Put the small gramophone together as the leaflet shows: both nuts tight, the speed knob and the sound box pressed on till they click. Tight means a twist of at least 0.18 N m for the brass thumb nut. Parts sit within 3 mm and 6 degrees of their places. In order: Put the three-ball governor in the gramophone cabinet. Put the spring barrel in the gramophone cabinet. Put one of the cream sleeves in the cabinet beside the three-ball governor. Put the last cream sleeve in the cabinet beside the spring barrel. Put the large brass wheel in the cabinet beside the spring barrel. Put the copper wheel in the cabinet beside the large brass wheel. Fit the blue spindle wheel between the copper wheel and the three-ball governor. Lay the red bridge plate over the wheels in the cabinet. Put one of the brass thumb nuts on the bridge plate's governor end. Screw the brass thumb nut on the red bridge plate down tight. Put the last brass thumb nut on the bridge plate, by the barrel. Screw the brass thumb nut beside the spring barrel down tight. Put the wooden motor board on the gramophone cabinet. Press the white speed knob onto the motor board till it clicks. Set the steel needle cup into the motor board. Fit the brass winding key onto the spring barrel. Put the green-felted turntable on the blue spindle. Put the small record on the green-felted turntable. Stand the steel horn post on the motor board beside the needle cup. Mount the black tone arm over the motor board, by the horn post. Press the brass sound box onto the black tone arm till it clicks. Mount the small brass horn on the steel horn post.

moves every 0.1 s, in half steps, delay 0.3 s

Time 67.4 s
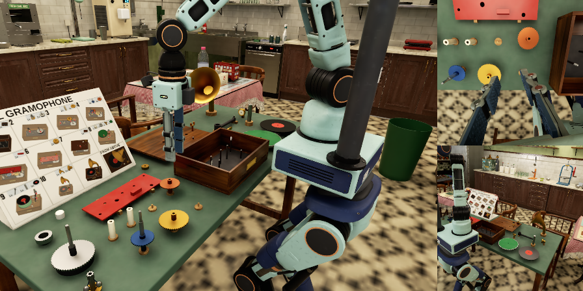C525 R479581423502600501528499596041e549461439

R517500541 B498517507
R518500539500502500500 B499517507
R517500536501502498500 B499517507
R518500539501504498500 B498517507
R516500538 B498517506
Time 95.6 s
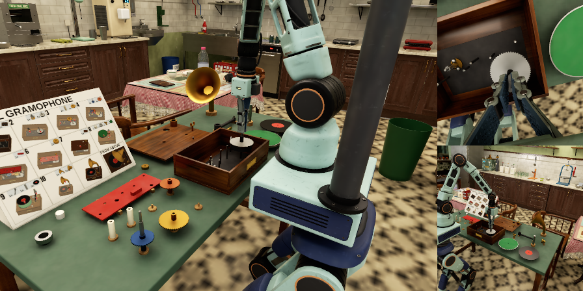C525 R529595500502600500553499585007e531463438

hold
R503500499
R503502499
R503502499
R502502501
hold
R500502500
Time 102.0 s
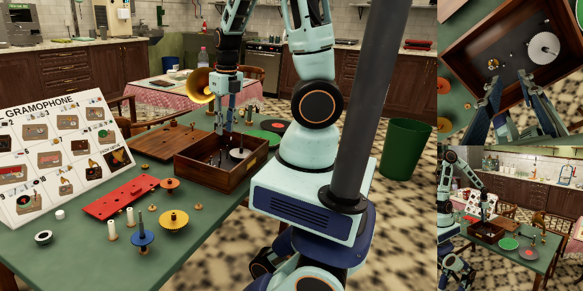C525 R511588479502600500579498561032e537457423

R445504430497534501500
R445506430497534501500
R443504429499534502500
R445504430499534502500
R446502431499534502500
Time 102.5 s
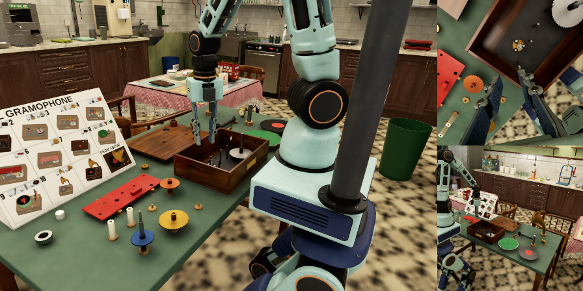C525 R495589460503600499595498532032e536457414

R445502430499534502500
R444502431499532502500
R443506433499532502500e470514459
R441506432499534502500
R442506430500534500500
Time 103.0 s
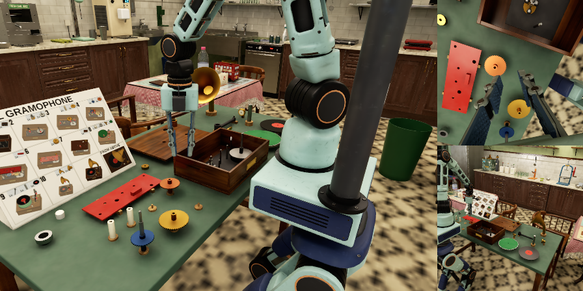C525 R480590440502600499600498501032e532458407

R443506433500534500500
R445506434499534502500
R447510433499532502500
R452516438499530502500
R458540448499524502500
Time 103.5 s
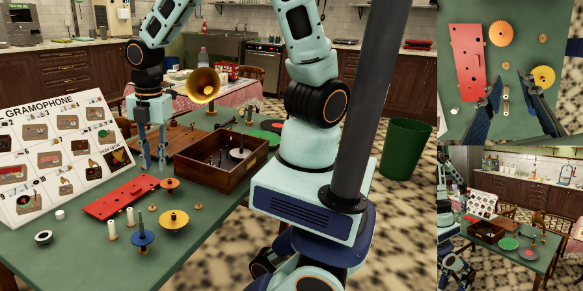C525 R463591422502600499595498469032e523463394

R470564463499514502500
R482584474499508502500
R492592482
R496572491499500502500
R498544499
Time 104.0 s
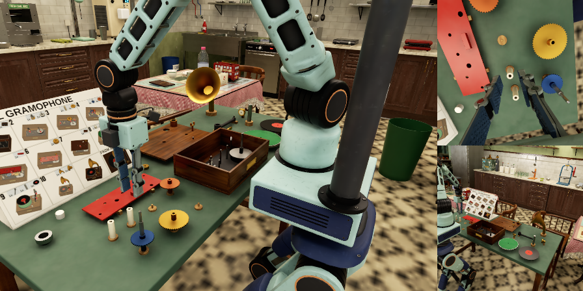C525 R452603408501600499586499448032e513472383

R501518503
hold
R500500500
hold
R500500500500500500496
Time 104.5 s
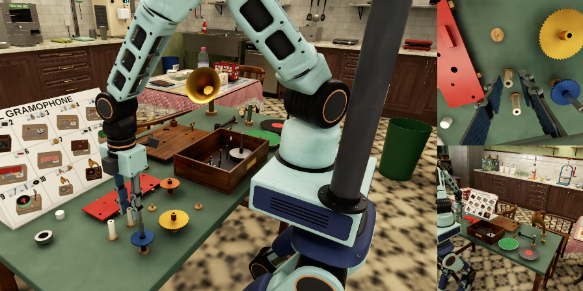C525 R452616406500600498585499448032e503480382

R497500501
R495500502500500500492
R496500503
R499500502
R499500502500500500476
hold
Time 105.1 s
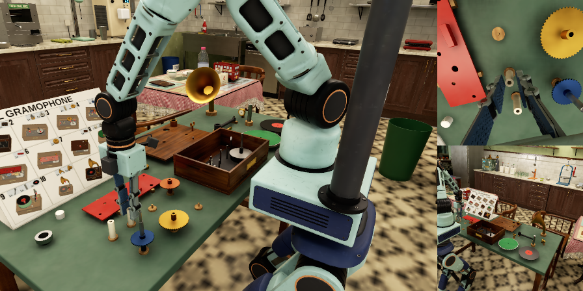C525 R451616406500600498585499448024e503480382

hold
hold
hold
hold
hold
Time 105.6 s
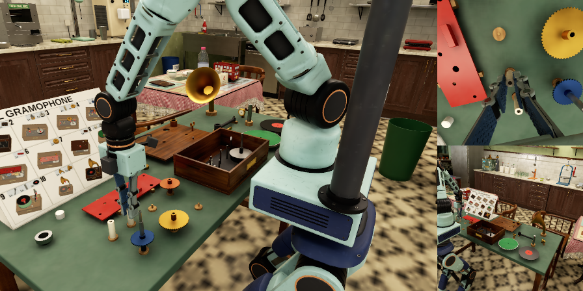C525 R451616406500600498585499448014e502481382

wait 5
R501478498
R502452501
R506428510e542466502
R512414520
R517410527
R524418536
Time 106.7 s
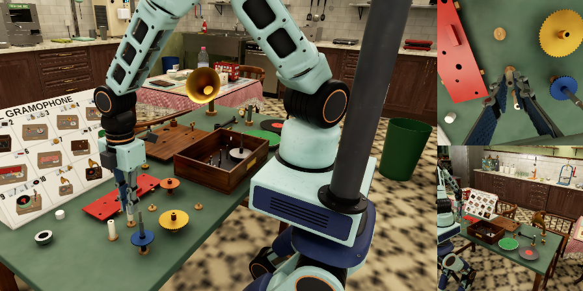C525 R451611406500600498585499448014e506478382

R535442548
R552468560
R563488565
R566496567
R570500569
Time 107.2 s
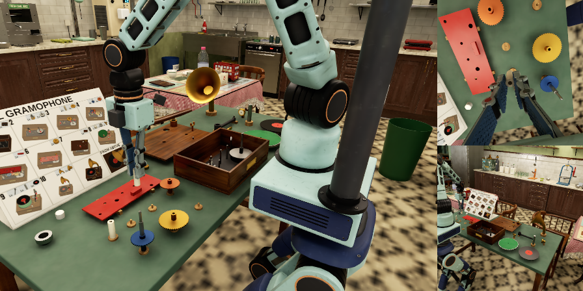C525 R457590415500600498585499448014e520466388

R569500571
R567500570
R565500569e523488528
R567498570
R567496570
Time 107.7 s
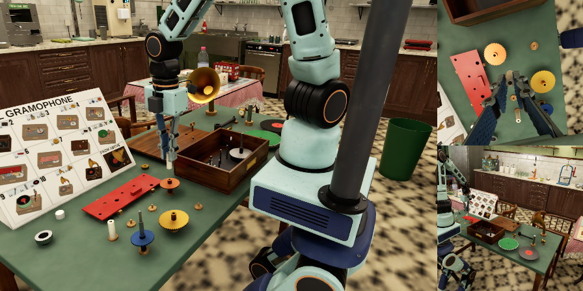C525 R475588434500600498585499448014e530459400

R569496571
R566500567
R556518557
R541536542
R519542524
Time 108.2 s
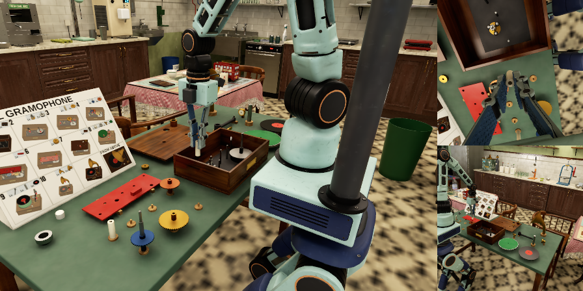C525 R494587453500600498585499448014e538456409

R505534507
R500520500
hold
hold
hold
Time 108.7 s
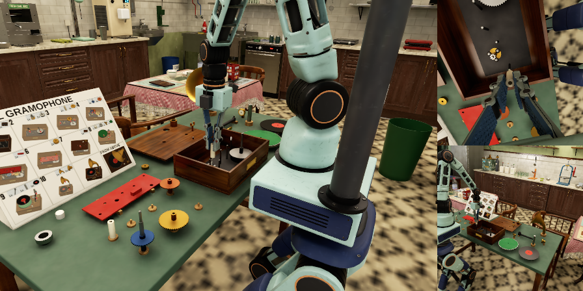C525 R503595463501600498585498448014e530459413

hold
R497502501
hold
R497504501
R500504500
R500504500
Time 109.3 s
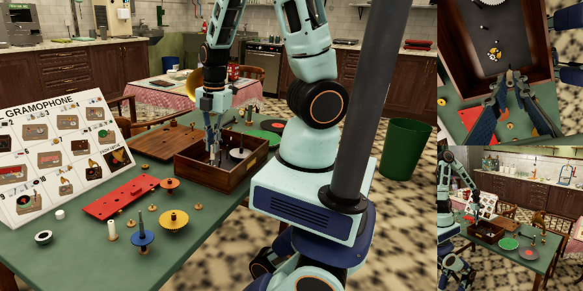C525 R503596463500600498585499448014e529459413

R500504500
R500504500
R501504498
R501504498
R500504500
